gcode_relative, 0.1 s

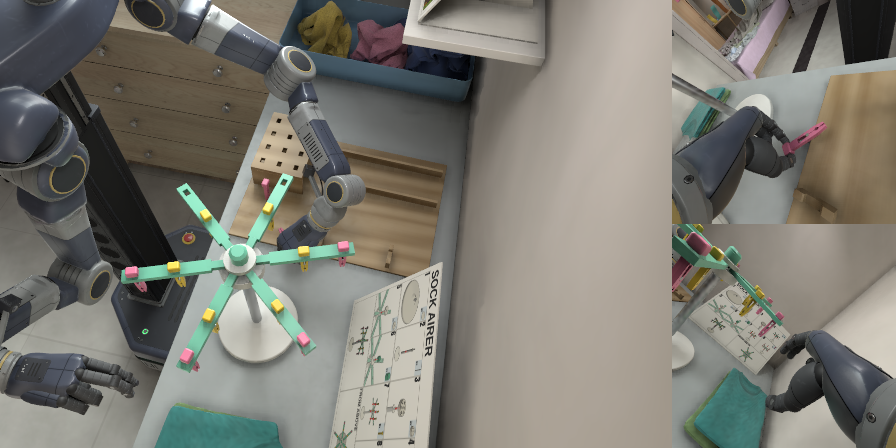R 255 -476 1054, 59 -2 -81, 80 21 57, 70, tips 15 4 125, 24 89 126, 6 89 125, -10 40 66, -21 39 60. L 420 -48 821, -4 4 -100, 70 72 1, 7, tips 16 -31 125, 16 -61 125, 7 -45 63, -10 -43 56, -22 -42 51. Base. Camera 623 -575 1893, -10 50 -86, 97 25 3

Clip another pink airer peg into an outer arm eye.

T1 G91 G1 X0.0 Y0.0 Z0.0 A0.0 B0.0 C0.0 S70.7
T2 G91 G1 X-0.9 Y3.5 Z5.4 A-0.5 B0.0 C1.0 S0.0
